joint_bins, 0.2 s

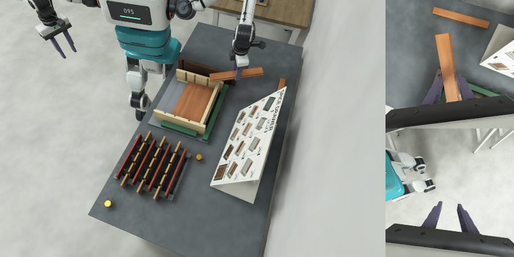R joints 117 67 -92 126 -67 102 1, 328 -272 198, 0 0 -100, 87 -50 0, 47. L joints 36 124 -46 115 112 -84 109, 222 535 140, -14 3 -99, 93 34 -12, 41. Torso joints 358. Base. Camera 1073 516 1021, -49 -11 -86, -23 97 0

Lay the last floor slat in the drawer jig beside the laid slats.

128 128 128 128 128 128 128 94 122 119 142 134 124 120 118 63 128 128 128 128
